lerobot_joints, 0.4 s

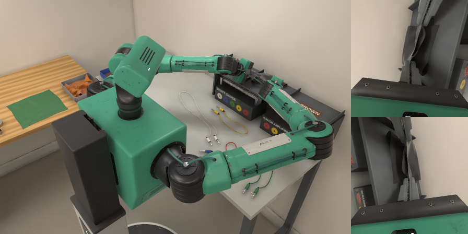R joints 99 27 -107 88 39 -35 -5, 811 -38 1083, 81 37 -45, 50 -3 87, 2. L joints 80 30 -76 88 37 -50 -30, 818 70 1093, 83 -31 -45, -48 0 -88, 2. Torso joints 642. Base. Camera -308 -653 1891, 49 59 -64, 77 -64 0
{"right_j1.pos": 99.2, "right_j2.pos": 27.0, "right_j3.pos": -106.6, "right_j4.pos": 87.8, "right_j5.pos": 38.6, "right_j6.pos": -35.3, "right_j7.pos": -4.7, "right_grip.pos": 2, "left_j1.pos": 79.6, "left_j2.pos": 29.8, "left_j3.pos": -76.3, "left_j4.pos": 88.4, "left_j5.pos": 36.8, "left_j6.pos": -49.6, "left_j7.pos": -30.0, "left_grip.pos": 2, "t1.pos": 641.6, "forward.pos": 0.0, "left.pos": 0.0, "turn_left.pos": 0.0}

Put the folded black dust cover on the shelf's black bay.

{"right_j1.pos": 97.9, "right_j2.pos": 27.4, "right_j3.pos": -106.0, "right_j4.pos": 89.0, "right_j5.pos": 36.0, "right_j6.pos": -36.3, "right_j7.pos": -3.2, "right_grip.pos": 0, "left_j1.pos": 78.5, "left_j2.pos": 30.3, "left_j3.pos": -76.3, "left_j4.pos": 89.6, "left_j5.pos": 35.0, "left_j6.pos": -49.5, "left_j7.pos": -29.0, "left_grip.pos": 0, "t1.pos": 641.7, "forward.pos": 0.0, "left.pos": -0.2, "turn_left.pos": 0.0}
